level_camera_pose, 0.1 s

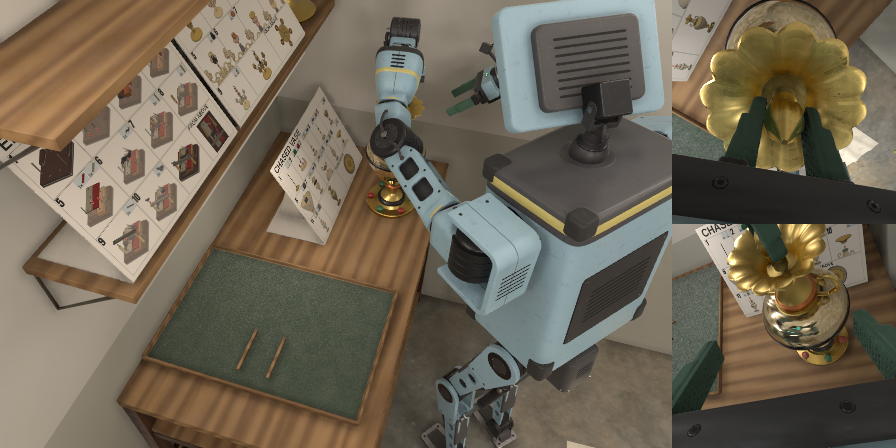R 306 865 1228, -78 61 12, 28 17 95, 110. L 166 891 1261, 1 100 1, 99 -1 13, 30. Base. Camera 1274, -1 74 67, 100 1 0
R577716557422561512528517595110 L541723565501600501599499513030 B500500500

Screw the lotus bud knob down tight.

L541723565501600500598499479025
